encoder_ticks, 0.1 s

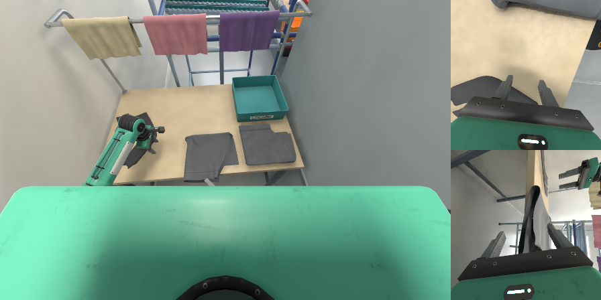R joints -24 8 -39 94 -41 1 -60, 319 81 2, 70 65 -31, 22 22 95, 92. L joints 8 35 -13 103 35 -96 108, 504 374 95, 8 1 -100, -100 0 -8, 56. Torso joints 814. Base. Head 0 62. Camera 117 2 786, 47 0 -88, 0 -100 0
1773,2134,1599,3123,1584,2058,1364,92,2139,2451,1895,3223,2447,950,3282,56,814,0,0,2048,2047,2754

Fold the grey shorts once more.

1796,2127,1590,3108,1588,2048,1369,92,2139,2451,1895,3223,2447,950,3282,56,814,0,0,2048,2047,2753
